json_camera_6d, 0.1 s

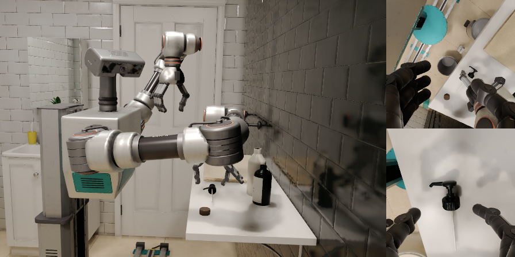R 69 188 1167, -3 99 16, 100 4 -7, 73, tips 0 -52 145, 23 102 130, 0 39 147, -23 102 130. L -79 -78 1198, -3 99 15, 90 -4 44, 56, tips 0 38 145, 23 -36 146, 0 -36 146, -23 -36 146. Base. Camera 1419, 3 -99 -15
{"right": {"position": [0.069, 0.188, 1.167], "rotation": [0.073, -0.153, 0.986, 0.997, 0.040, -0.068], "gripper": 0.073, "thumb": [0.000, -0.052, 0.145], "index": [0.023, 0.102, 0.130], "middle": [0.000, 0.039, 0.147], "ring": [-0.023, 0.102, 0.130]}, "left": {"position": [-0.079, -0.078, 1.198], "rotation": [-0.442, -0.152, 0.884, 0.896, -0.040, 0.442], "gripper": 0.056, "thumb": [0.000, 0.038, 0.145], "index": [0.023, -0.036, 0.146], "middle": [0.000, -0.036, 0.146], "ring": [-0.023, -0.036, 0.146]}, "base": [0.000, 0.000, 0.000]}

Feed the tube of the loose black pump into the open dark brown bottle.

{"right": {"position": [0.069, 0.188, 1.167], "rotation": [0.073, -0.153, 0.986, 0.997, 0.040, -0.068], "gripper": 0.056, "thumb": [0.000, -0.042, 0.145], "index": [0.023, 0.103, 0.130], "middle": [0.000, 0.031, 0.146], "ring": [-0.023, 0.103, 0.130]}, "left": {"position": [-0.079, -0.078, 1.198], "rotation": [-0.442, -0.152, 0.884, 0.896, -0.040, 0.442], "gripper": 0.057, "thumb": [0.000, 0.038, 0.145], "index": [0.023, -0.036, 0.147], "middle": [0.000, -0.036, 0.147], "ring": [-0.023, -0.036, 0.147]}, "base": [0.000, 0.000, 0.000]}
